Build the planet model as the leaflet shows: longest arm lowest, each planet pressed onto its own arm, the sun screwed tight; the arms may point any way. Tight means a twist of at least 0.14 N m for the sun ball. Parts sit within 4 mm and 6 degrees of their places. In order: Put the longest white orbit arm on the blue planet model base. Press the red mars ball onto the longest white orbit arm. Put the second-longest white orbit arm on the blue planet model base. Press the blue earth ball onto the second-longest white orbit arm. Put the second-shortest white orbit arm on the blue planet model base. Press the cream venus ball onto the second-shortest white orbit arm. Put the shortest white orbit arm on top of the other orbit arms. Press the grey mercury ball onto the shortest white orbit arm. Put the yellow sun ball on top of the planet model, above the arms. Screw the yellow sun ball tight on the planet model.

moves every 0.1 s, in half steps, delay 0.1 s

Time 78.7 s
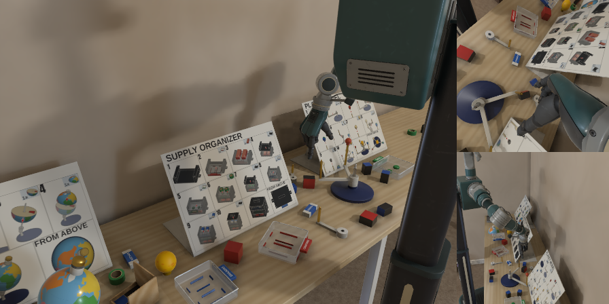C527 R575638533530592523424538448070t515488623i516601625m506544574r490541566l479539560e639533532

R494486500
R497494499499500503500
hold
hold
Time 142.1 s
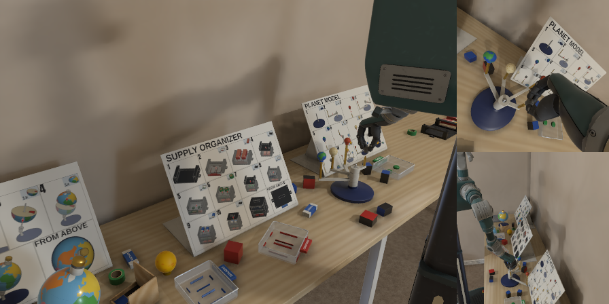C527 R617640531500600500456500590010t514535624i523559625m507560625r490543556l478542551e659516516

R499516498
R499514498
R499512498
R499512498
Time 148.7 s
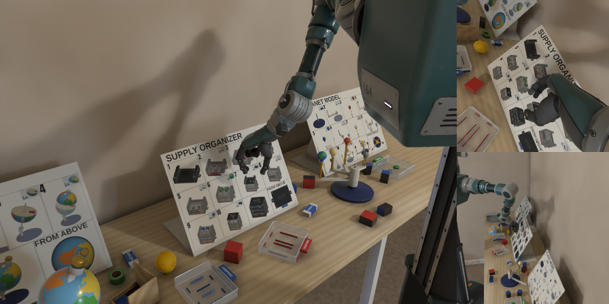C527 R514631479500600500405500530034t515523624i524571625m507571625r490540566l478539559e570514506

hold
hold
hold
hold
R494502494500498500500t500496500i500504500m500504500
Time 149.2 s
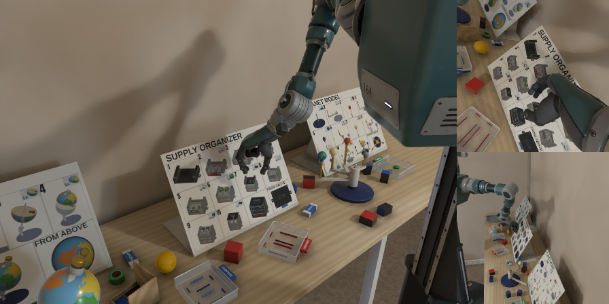C527 R514630478500600500405500530034t515523624i524571625m507571625r490540566l478539559e570514506

R485506484500496500500t500491500i500509500m500509500
R470514470500492500500t500486500i500514500m500514500
R455522457500490500500t500486500i500514500m500514500
R443528444500488500500
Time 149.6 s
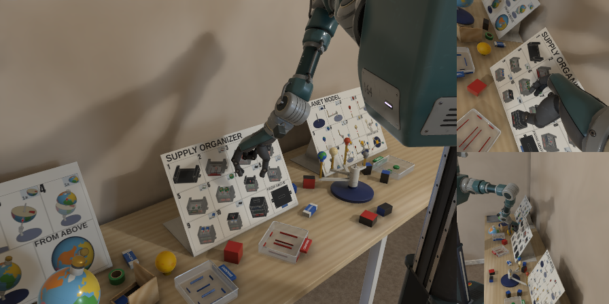C527 R511632475500600500404500527051t515514624i524580625m507580625r490540566l478539559e566517507

R432532437500486500500
R425530435503484501500
R423528434503482501500
R423526436500480500500
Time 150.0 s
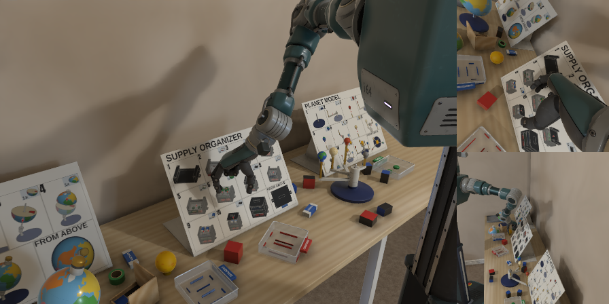C527 R497639463500600500401500517070t515505624i524589625m507589625r490540566l478539559e553530506

R420522439500480500500
R419520441501482502500e431538473
R419520441501482502500e428534470
R421520441500480500500e429532466
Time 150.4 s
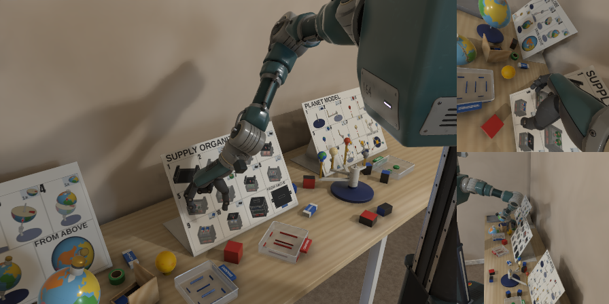C527 R479644450500600500400500503070t515505624i524589625m507589625r490540566l478539559e539541501

R424520438500480500500e432532463
R427520441500484500500e435528459
R435520447501486502500e441524458
R448520460499488503500
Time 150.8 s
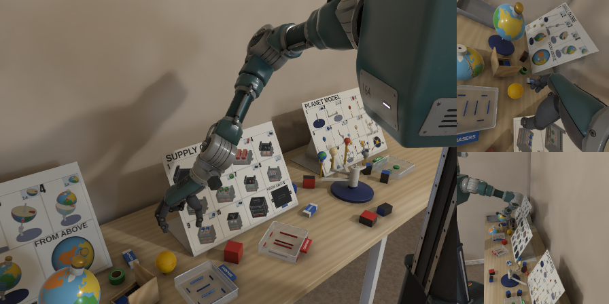C527 R462649438501600500401501489070t515505624i524589625m507589625r490540566l478539559e523548493

R462520472499490503500
R478518484
R493514492500498500500
hold
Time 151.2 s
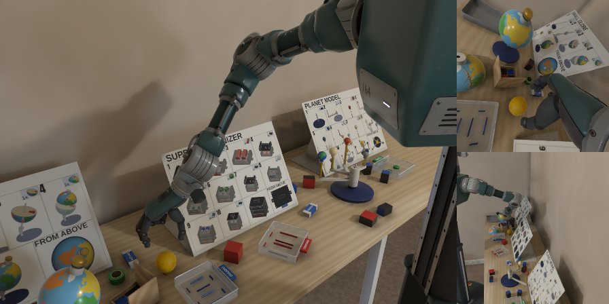C527 R453654431500600500402500482070t515505624i524589625m507589625r490540566l478539559e516551486

hold
R501498497
hold
R501502497
R501510497
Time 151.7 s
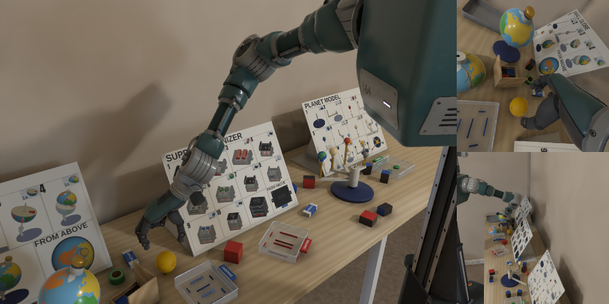C527 R453655431500600500402500481070t515505624i524589625m507589625r490540566l478539559e515552486

R501520497
R501538497
R502552499
R502550499
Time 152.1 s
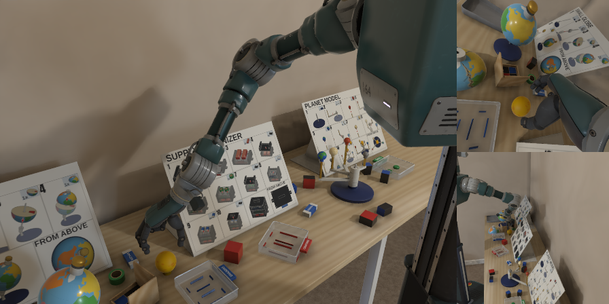C527 R452659431500600500402500481070t515505624i524589625m507589625r490540566l478539559e515555484

R502540499t500505500i500496500m500497500e496526480
R501528497t500507500i500494500m500495500
R502516499i500494500m500495500
R501506497t500506500i500494500m500495500
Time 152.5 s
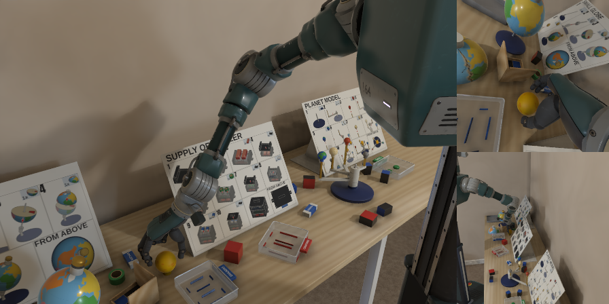C527 R452669431501600500402500481063t515509624i524586625m507587625r490540566l478539559e515561480

Ri500494500m500495500
Rt500504500i500495500m500495500
Rt500504500i500495500m500495500
Rt500499500i500500501m500495500
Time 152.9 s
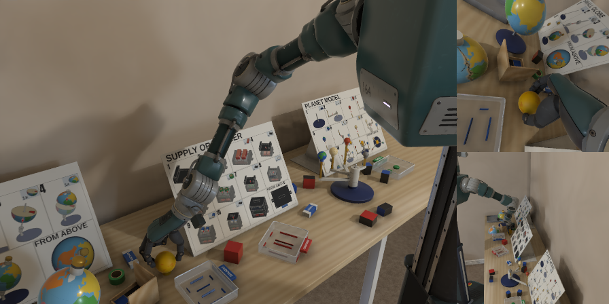C527 R452670431500600500402500481051t515514624i524579625m507580625r490540566l478539559e515562479

Ri500501500m500495500
Rt501505500i499498500m500499500
R502498499t501515499i499493499m500497499r500500498l501501498
R502492499t501522497i499490499m499493498r500500497
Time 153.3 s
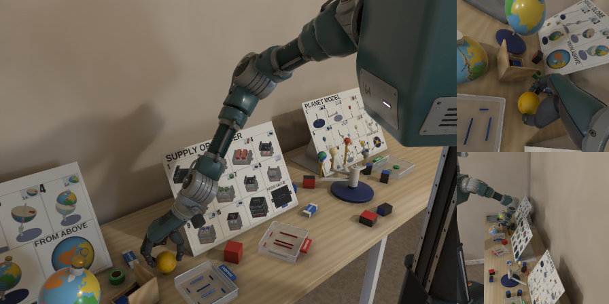C527 R452670431500600500402500481049t515514624i524578625m507577625r490540566l478539559e515562479

R501482497m499491497l501500497
R501466497t501521496i499488498m500489497r500500497l500500498
R502448499r500500497l500500498
R503434503500498500500r500500497l500500498
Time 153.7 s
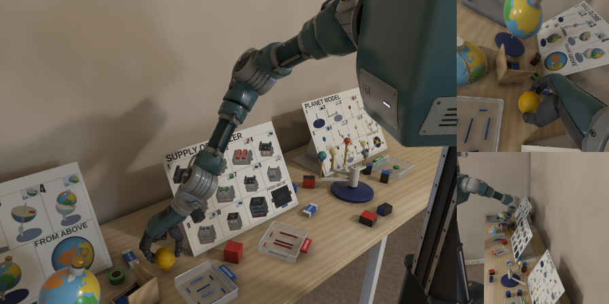C527 R452665431500600500402500481046t515516624i524577625m506577625r490540562l479540556e515560481

R507426508500494500500t502521496r500500497l501501498
R512416517502490499500e511434541
R518408524500486500500r500501497l500501498e518424545
R523404526500484500500e531420545
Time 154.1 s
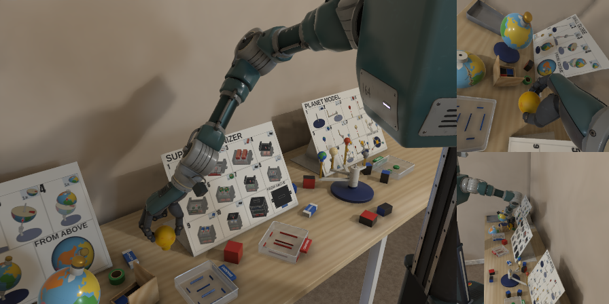C527 R454648434500600500403500476046t514516624i524577625m507577625r490540559l479541554e517548489

R525404528500484500500
R527408527500484500500r499501499l500501498
R527416527499486498500
R524430524499490498500
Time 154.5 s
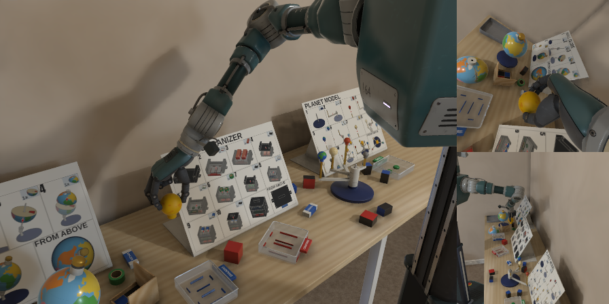C527 R459628440499600500406499465046t514516624i524577625m507577625r490542557l478542551e526533498

R521444519500492500500r500501499
R516462512500494500500
R512478505
R506490500
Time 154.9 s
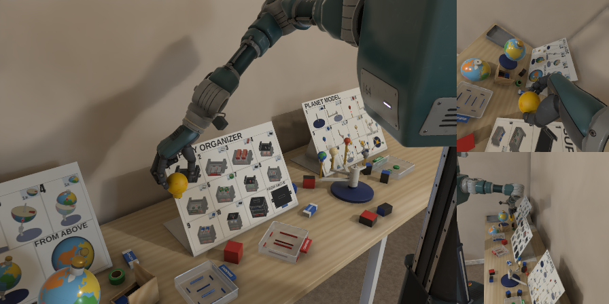C527 R463617445499600500408499460046t514516624i524577625m507577625r490543556l478542551e535525502

hold
hold
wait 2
R504498499
hold
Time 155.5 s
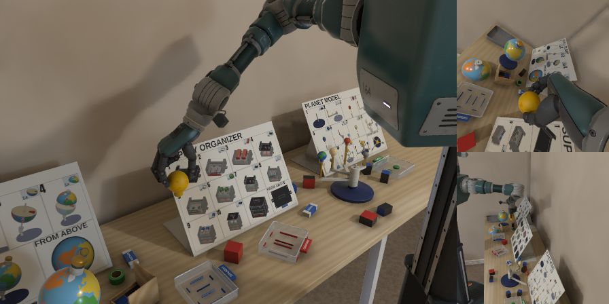C527 R463617445500600500408500460046t514516624i524577625m507577625r490543556l478542551e536524503

R504500499
hold
hold
hold
B499499497
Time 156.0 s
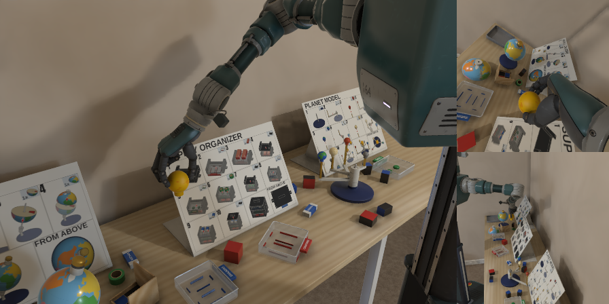C527 R463617445500600500408500460046t514516624i524577625m507577625r490543556l478542551e536524503

B496498488
B491496475
B486494461
B481492449
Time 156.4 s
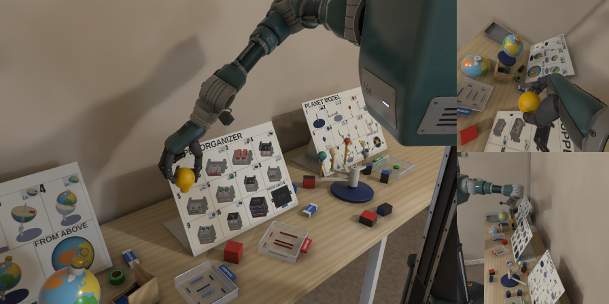C527 R468617451500600500406500465046t514516624i524577625m507577625r490543556l478542551e542524505

B478491440
B475491433
B474490428
B473490424
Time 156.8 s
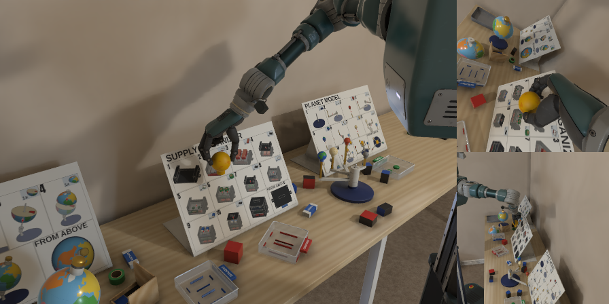C527 R494617474500600500402500483046t514516624i524577625m507577625r490543556l478542551e574524513

B472490424
B473490426
B475490431
B477491437
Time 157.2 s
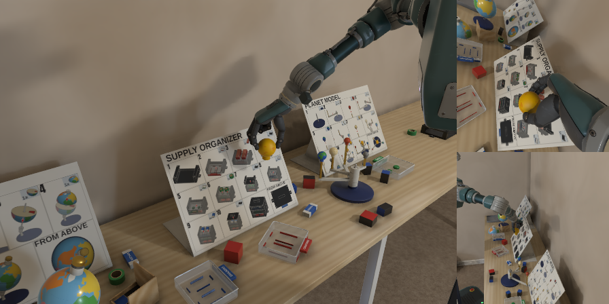C527 R529617494500600500400500505046t514516624i524577625m507577625r490543556l478542551e615524514

B480492446
B485494457
B489496469
B494498482
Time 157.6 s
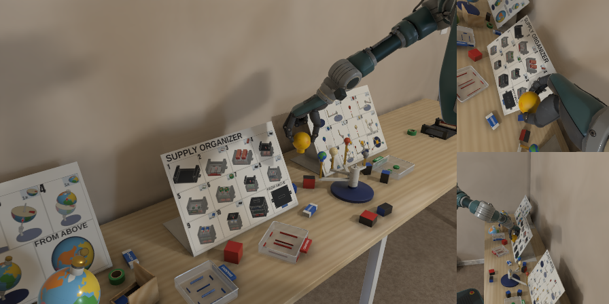C527 R555617503499600500402500520046t514516624i524577625m507577625r490543556l478542551e645524509

hold
hold
hold
hold
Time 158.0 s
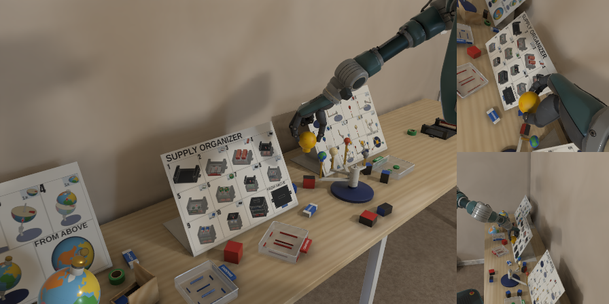C527 R557617504500600500402500522046t514516624i524577625m507577625r490543556l478542551e650524508

hold
Rt503521496
hold
hold
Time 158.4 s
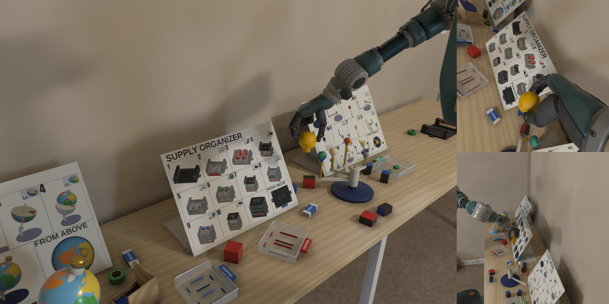C527 R558617504500600500402500522046t515516624i524577625m507577625r490543556l478542551e651524508

R511500501500498500500
R525500505500494500500
R544502514500486500500e543500483
R556506518500476500500e552502478
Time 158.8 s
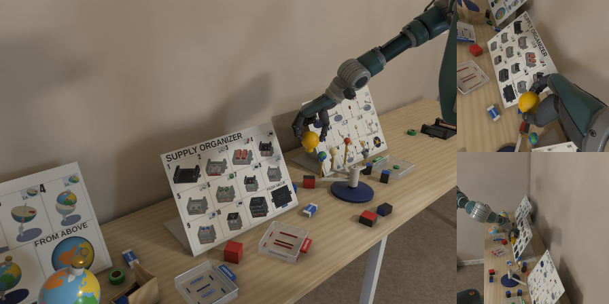C527 R561617505500600500402500519046t515516624i524577625m507577625r490543556l478542551e653524507

R555508516500472500500
R544508514500470500500
R538508513502470499500
R540508513502468499500
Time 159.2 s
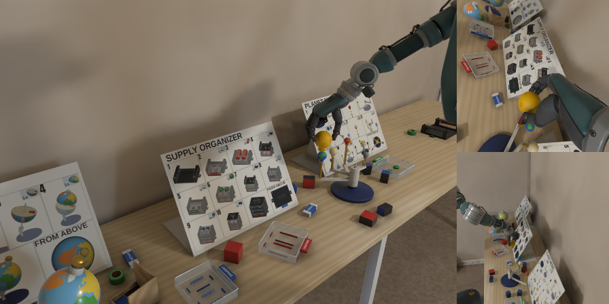C527 R572619510500600500400500498046t515516624i524577625m507577625r490543556l478542551e662524503

R545510511500466500500
R552510513500462500500
R557512516500460500500
R560516519500460500500
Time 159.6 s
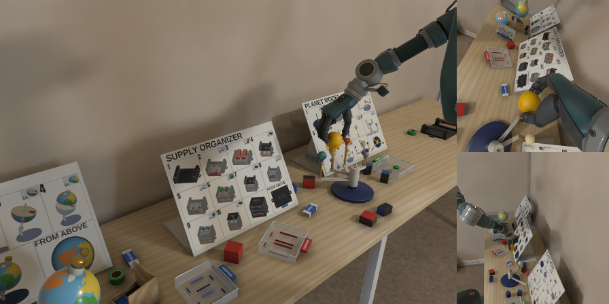C527 R582622513501600500404501473046t516516624i524577625m507577625r490543556l478542551e666524501

R562520523500462500500
R564522524501462502500
R564526524500462500500
R560526523500466500500t501521495m500490498
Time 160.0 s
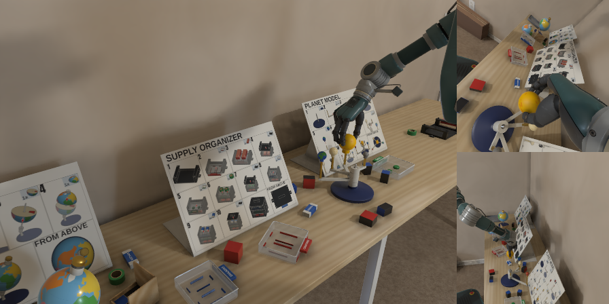C527 R596626519499600500415500447046t516516624i524577625m507577625r490543556l478542551e666524500

R548526521500470500500
R539528517502476499500
R529530512501484497500
R516526503
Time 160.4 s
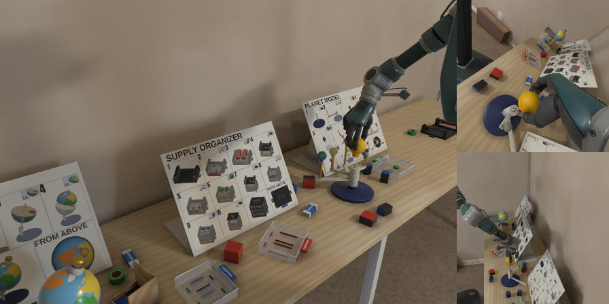C527 R606633524499600500427500431046t515516624i524577625m507577625r490543556l478542551e662526503

R506518498
hold
hold
hold
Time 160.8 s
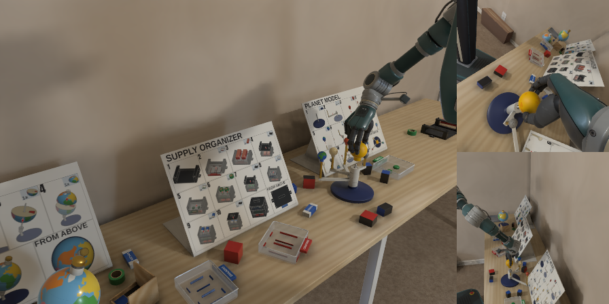C527 R607636524500600500428500430046t515516624i524577625m507577625r490543556l478542551e659528504

R499498498500498500500
hold
R499498496e505510496
Re510514493
hold
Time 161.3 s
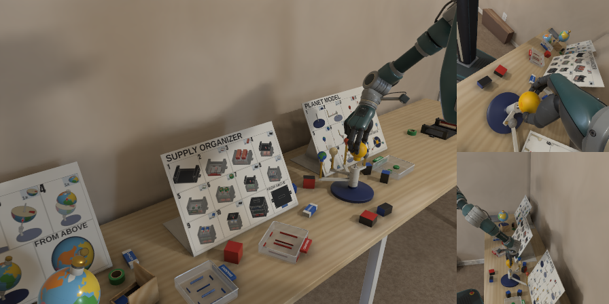C527 R607636524500600500429500429046t515516624i524577625m507577625r490543556l478542551e660529504

Re506512494
hold
Re506514494
hold
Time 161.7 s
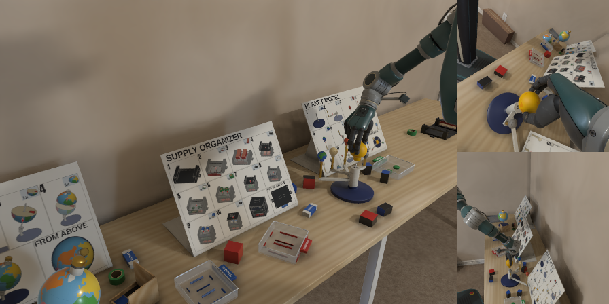C527 R607636524500600500429500429046t515516624i524577625m507577625r490543556l478542551e662531502

Re506514494
hold
Re506514494
hold
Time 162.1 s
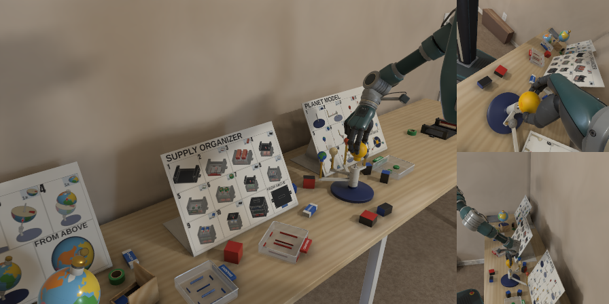C527 R607636524500600500429500430046t515516624i524577625m507577625r490543556l478542551e663533501

Re508516493
Rt500521496
Re508518491
Re509520489
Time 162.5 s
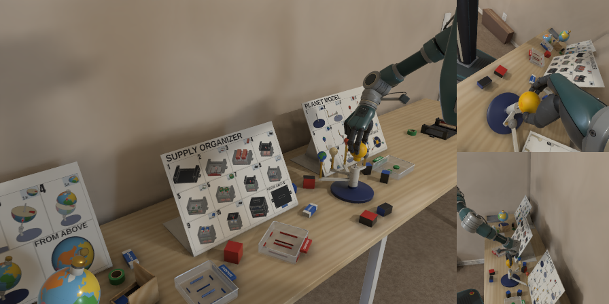C527 R607636524500600500429500430046t515517624i524577625m507577625r490543556l478542551e665535500

Re509522489
Re507522489
Re509524489
Re510526486
